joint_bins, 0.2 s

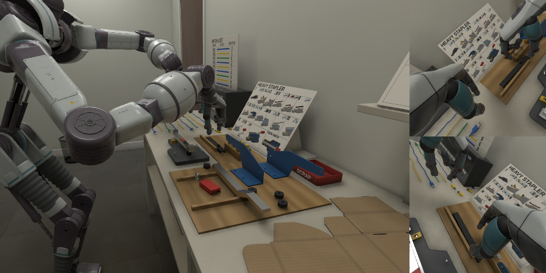R joints 65 39 -43 107 54 -72 4, 724 -111 95, 0 0 -100, 74 67 0, 29, tips 21 24 153, 22 92 155, 9 54 93. L joints 117 48 -108 122 45 -63 78, 668 108 135, 0 0 -100, -99 17 0, 13, tips 22 -35 154, 23 -81 155, 9 -54 93. Torso joints 468. Camera 534 -1143 385, 14 95 -30, 99 -14 0

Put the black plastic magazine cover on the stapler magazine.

132 128 127 120 148 131 97 35 128 132 128 128 123 128 128 128 128 128 128 128 128 128 128 128 28 128 128 128 128 128 128 128 128 128 128
